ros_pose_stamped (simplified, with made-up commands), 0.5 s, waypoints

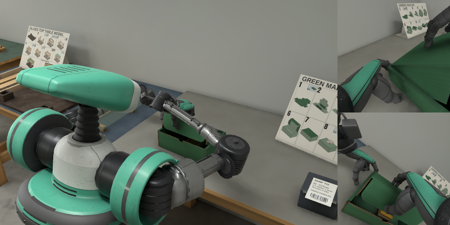R 600 21 936, 27 -2 -96, 96 -6 27, 64, tips 15 6 124, 23 85 125, 6 85 125, -10 40 65, -22 39 59. L 680 114 841, -22 -49 -84, -86 51 -7, 74, tips 15 -3 124, 23 -93 125, 7 -90 125, -10 -40 66, -22 -39 59. Base. Camera -417 -610 1629, 72 50 -48, 56 -83 -2
right_pose: {position: {x: 0.6000, y: 0.0213, z: 0.9361}, orientation: {x: 0.721, y: 0.679, z: 0.094, w: 0.100}}
right_gripper: {position: 0.0638}
right_thumb: {thumb_x: 0.0145, thumb_y: 0.0062, thumb_z: 0.1242}
right_index: {index_x: 0.0233, index_y: 0.0848, index_z: 0.1254}
right_middle: {middle_x: 0.0063, middle_y: 0.0850, middle_z: 0.1251}
right_ring: {ring_x: -0.0098, ring_y: 0.0402, ring_z: 0.0650}
right_little: {little_x: -0.0217, little_y: 0.0390, little_z: 0.0593}
left_pose: {position: {x: 0.6798, y: 0.1140, z: 0.8415}, orientation: {x: 0.467, y: -0.838, z: 0.170, w: 0.224}}
left_gripper: {position: 0.0739}
left_thumb: {thumb_x: 0.0145, thumb_y: -0.0028, thumb_z: 0.1244}
left_index: {index_x: 0.0230, index_y: -0.0931, index_z: 0.1249}
left_middle: {middle_x: 0.0065, middle_y: -0.0904, middle_z: 0.1254}
left_ring: {ring_x: -0.0101, ring_y: -0.0400, ring_z: 0.0659}
left_little: {little_x: -0.0217, little_y: -0.0395, little_z: 0.0592}
base: {forward: 0.0000, left: 0.0000, turn_left: 0.000}

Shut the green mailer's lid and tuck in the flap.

right_pose: {position: {x: 0.5997, y: 0.0212, z: 0.9297}, orientation: {x: 0.721, y: 0.673, z: 0.111, w: 0.117}}
right_gripper: {position: 0.0501}
right_thumb: {thumb_x: 0.0156, thumb_y: 0.0106, thumb_z: 0.1240}
right_index: {index_x: 0.0233, index_y: 0.0859, index_z: 0.1252}
right_middle: {middle_x: 0.0063, middle_y: 0.0859, middle_z: 0.1251}
right_ring: {ring_x: -0.0098, ring_y: 0.0403, ring_z: 0.0677}
right_little: {little_x: -0.0216, little_y: 0.0390, little_z: 0.0598}
left_pose: {position: {x: 0.6792, y: 0.1132, z: 0.8415}, orientation: {x: 0.465, y: -0.839, z: 0.169, w: 0.225}}
left_gripper: {position: 0.0711}
left_thumb: {thumb_x: 0.0146, thumb_y: -0.0033, thumb_z: 0.1245}
left_index: {index_x: 0.0250, index_y: -0.0869, index_z: 0.1252}
left_middle: {middle_x: 0.0065, middle_y: -0.0903, middle_z: 0.1254}
left_ring: {ring_x: -0.0102, ring_y: -0.0407, ring_z: 0.0653}
left_little: {little_x: -0.0215, little_y: -0.0395, little_z: 0.0592}
